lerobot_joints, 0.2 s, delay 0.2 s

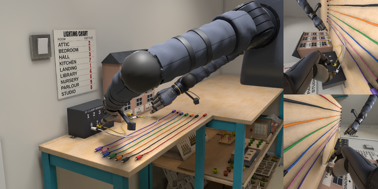R joints 71 45 -108 89 -14 5 23, 597 -126 816, 75 16 -64, -20 98 0, 7, tips 15 31 125, 16 63 125, 6 43 75, -10 40 66, -22 39 60. L joints 55 62 -84 100 -103 6 112, 588 236 854, 77 2 -64, -8 99 -7, 4, tips 15 -33 124, 16 -61 125, 7 -44 74, -10 -41 66, -21 -39 59. Torso joints 703. Base. Camera -183 1057 1199, 57 -79 -21, -81 -58 -1
{"right_j1.pos": 71.2, "right_j2.pos": 45.3, "right_j3.pos": -108.3, "right_j4.pos": 89.4, "right_j5.pos": -14.1, "right_j6.pos": 5.0, "right_j7.pos": 23.0, "right_grip.pos": 7, "right_thumb_x.pos": 14.6, "right_thumb_y.pos": 31.3, "right_thumb_z.pos": 124.6, "right_index_x.pos": 15.6, "right_index_y.pos": 62.7, "right_index_z.pos": 125.3, "right_middle_x.pos": 6.5, "right_middle_y.pos": 43.5, "right_middle_z.pos": 74.6, "right_ring_x.pos": -9.8, "right_ring_y.pos": 40.2, "right_ring_z.pos": 66.1, "right_little_x.pos": -21.5, "right_little_y.pos": 38.9, "right_little_z.pos": 59.8, "left_j1.pos": 54.6, "left_j2.pos": 62.4, "left_j3.pos": -83.8, "left_j4.pos": 99.5, "left_j5.pos": -103.2, "left_j6.pos": 6.3, "left_j7.pos": 111.7, "left_grip.pos": 5, "left_thumb_x.pos": 15.5, "left_thumb_y.pos": -32.9, "left_thumb_z.pos": 124.0, "left_index_x.pos": 15.8, "left_index_y.pos": -60.8, "left_index_z.pos": 125.2, "left_middle_x.pos": 6.5, "left_middle_y.pos": -43.8, "left_middle_z.pos": 73.8, "left_ring_x.pos": -9.6, "left_ring_y.pos": -40.7, "left_ring_z.pos": 65.7, "left_little_x.pos": -20.9, "left_little_y.pos": -38.9, "left_little_z.pos": 59.2, "t1.pos": 702.8, "forward.pos": 0.0, "left.pos": 0.0, "turn_left.pos": 0.0}

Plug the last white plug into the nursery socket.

{"right_j1.pos": 67.4, "right_j2.pos": 44.9, "right_j3.pos": -105.3, "right_j4.pos": 86.1, "right_j5.pos": -14.9, "right_j6.pos": 8.1, "right_j7.pos": 20.8, "right_grip.pos": 7, "right_thumb_x.pos": 14.8, "right_thumb_y.pos": 31.6, "right_thumb_z.pos": 124.6, "right_index_x.pos": 15.1, "right_index_y.pos": 62.2, "right_index_z.pos": 125.3, "right_middle_x.pos": 6.5, "right_middle_y.pos": 43.4, "right_middle_z.pos": 74.2, "right_ring_x.pos": -9.8, "right_ring_y.pos": 40.2, "right_ring_z.pos": 65.6, "right_little_x.pos": -21.4, "right_little_y.pos": 38.9, "right_little_z.pos": 59.9, "left_j1.pos": 54.6, "left_j2.pos": 62.4, "left_j3.pos": -83.8, "left_j4.pos": 99.5, "left_j5.pos": -103.2, "left_j6.pos": 6.3, "left_j7.pos": 111.6, "left_grip.pos": 5, "left_thumb_x.pos": 15.0, "left_thumb_y.pos": -32.1, "left_thumb_z.pos": 124.5, "left_index_x.pos": 15.2, "left_index_y.pos": -60.7, "left_index_z.pos": 125.4, "left_middle_x.pos": 6.5, "left_middle_y.pos": -43.8, "left_middle_z.pos": 73.9, "left_ring_x.pos": -9.7, "left_ring_y.pos": -40.7, "left_ring_z.pos": 65.9, "left_little_x.pos": -20.7, "left_little_y.pos": -38.9, "left_little_z.pos": 59.3, "t1.pos": 702.8, "forward.pos": -0.1, "left.pos": 0.0, "turn_left.pos": 0.0}
